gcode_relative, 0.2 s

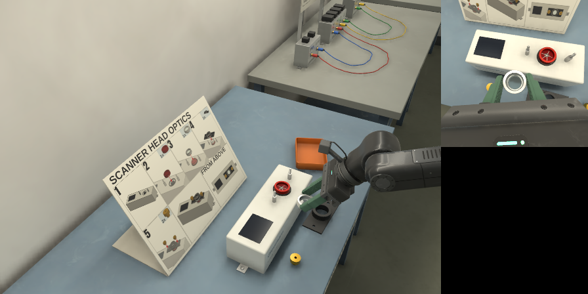R 561 137 951, 57 24 -79, 39 -92 1, 43. Base. Camera 287 805 1666, 50 -61 -62, -79 -62 -3

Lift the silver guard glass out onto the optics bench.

G91 G1 X-15.1 Y7.8 Z-37.7 A-0.1 B-0.1 C1.1 S32.6
